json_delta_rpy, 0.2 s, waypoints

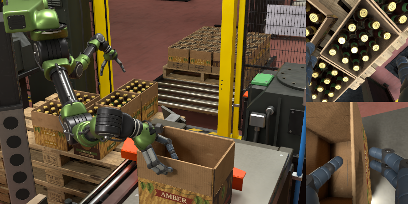R 348 -864 1198, 56 -35 -75, -69 -70 -19, 42, tips 0 -32 146, 12 28 146, -12 28 146. L 520 674 994, 7 6 -100, 98 -18 6, 126, tips 0 75 145, 12 -74 147, -12 -74 147. Camera -36 -1910 1862, 28 88 -38, 95 -31 -2

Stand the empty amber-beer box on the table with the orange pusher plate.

{"right": {"position": {"x": -20.8, "y": 23.5, "z": 55.3}, "rotation": {"roll": -2.0, "pitch": -1.9, "yaw": 0.0}, "grip": 0.51, "thumb": {"thumb_x": 0.0, "thumb_y": -10.2, "thumb_z": -0.2}, "index": {"index_x": 0.0, "index_y": 12.9, "index_z": -0.3}, "middle": {"middle_x": 0.0, "middle_y": 12.4, "middle_z": 0.6}}, "left": {"position": {"x": -0.1, "y": 0.1, "z": -0.1}, "rotation": {"roll": 0.0, "pitch": -0.1, "yaw": 0.0}}}
